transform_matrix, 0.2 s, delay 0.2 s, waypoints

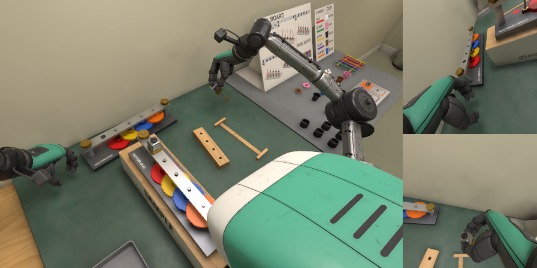R 634 -267 166, -9 30 -95, 94 -28 -18, 19, tips 16 28 124, 23 62 126, 6 62 124, -10 43 56, -22 42 51. L 657 246 59, 0 0 -100, -59 81 0, 32, tips 15 -23 124, 23 -70 125, 6 -70 126, -10 -41 66, -22 -40 59. Base. Camera 201 189 621, 48 -46 -75, -62 -78 8
right matrix: 0.323 0.942 -0.094 0.634 0.911 -0.283 0.300 -0.267 0.256 -0.182 -0.949 0.166; gripper: 0.019; thumb: 0.016 0.028 0.124; index: 0.023 0.062 0.126; middle: 0.006 0.062 0.124; ring: -0.010 0.043 0.056; little: -0.022 0.042 0.051
left matrix: -0.809 -0.588 0.001 0.657 -0.588 0.809 0.002 0.246 -0.002 0.001 -1.000 0.059; gripper: 0.032; thumb: 0.015 -0.023 0.124; index: 0.023 -0.070 0.125; middle: 0.006 -0.070 0.126; ring: -0.010 -0.041 0.066; little: -0.022 -0.040 0.059
base: 0.000 0.000 0.000

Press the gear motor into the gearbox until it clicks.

right matrix: 0.223 0.973 -0.057 0.644 0.865 -0.171 0.472 -0.225 0.450 -0.154 -0.880 0.177; gripper: 0.005; thumb: 0.020 0.063 0.110; index: 0.020 0.041 0.118; middle: 0.006 0.048 0.118; little: -0.021 0.041 0.052
left matrix: -0.809 -0.588 0.001 0.656 -0.588 0.809 0.002 0.246 -0.002 0.001 -1.000 0.058; index: 0.024 -0.070 0.125; middle: 0.006 -0.071 0.125; little: -0.021 -0.039 0.059
base: 0.000 0.000 -0.001
